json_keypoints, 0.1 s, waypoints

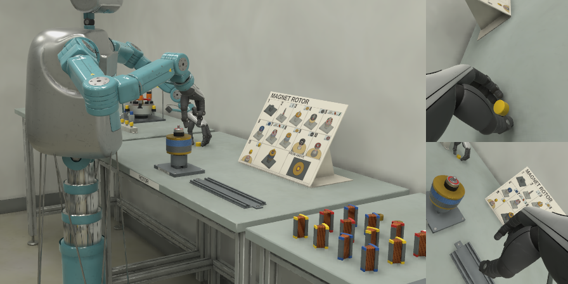R 411 -230 213, 0 0 -100, 64 77 0, 29, tips 15 16 124, 15 77 126, 7 43 74. L 427 408 15, -1 0 -100, -87 49 1, 37, tips 15 -20 124, 21 -72 125, 4 -72 125. Base. Camera 430 -2204 551, 2 98 -20, 100 -2 1
{"right": {"points": [411.0, -230.3, 333.0, 395.2, -249.0, 213.0, 426.6, -211.0, 213.0], "thumb": [15.3, 16.1, 124.5], "index": [15.1, 77.5, 125.6], "middle": [6.6, 43.3, 73.8]}, "left": {"points": [427.9, 408.3, 135.1, 402.2, 422.1, 15.2, 451.8, 394.1, 14.9], "thumb": [15.0, -20.1, 124.4], "index": [21.3, -72.1, 125.5], "middle": [4.1, -72.0, 125.4]}, "base": [0.0, 0.0, 0.000]}

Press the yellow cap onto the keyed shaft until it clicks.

{"right": {"points": [410.8, -229.6, 333.0, 394.9, -249.5, 213.1, 426.7, -210.8, 212.9], "thumb": [14.7, 15.9, 124.5], "index": [15.1, 77.3, 125.6], "middle": [5.8, 44.2, 73.2]}, "left": {"points": [426.8, 408.4, 135.5, 408.0, 419.1, 15.5, 446.2, 397.4, 15.6], "thumb": [15.1, -26.3, 124.4], "index": [21.3, -64.1, 125.5], "middle": [3.9, -64.1, 125.4]}, "base": [0.0, -0.2, 0.000]}
